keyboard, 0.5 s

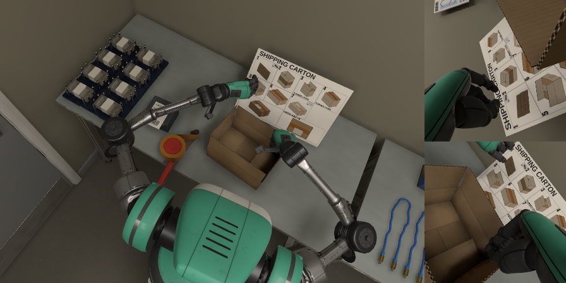R 308 1063 469, 0 100 0, 8 0 100, 0, tips 14 46 122, 22 51 126, 4 49 125, -12 51 122, -28 102 103. L 218 1050 746, 35 38 86, -93 6 35, 0, tips 17 -58 118, 21 -90 127, 4 -46 123, -13 -69 122, -28 -72 109. Base. Camera 2122, 7 91 42, 100 -8 0

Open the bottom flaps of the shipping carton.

L> a25 f22 s78 k38 q9 j5 z13 thumb 0 1 0 index 0 8 0 ring 0 9 0 little 0 7 0
